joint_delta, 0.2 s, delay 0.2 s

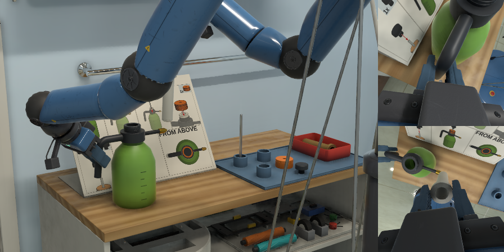R joints -25 27 99 -1 -111 3, 569 6 334, 25 10 -96, 37 -93 0, 38. L joints 15 28 49 45 -83 -104, 602 192 129, 15 -69 -71, -98 -18 -3, 21. Torso joints 830. Base. Camera -645 895 594, 76 -60 -26, -62 -78 -1

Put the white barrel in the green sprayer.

R433612339512515476462 L499499502499500501479 B500500500
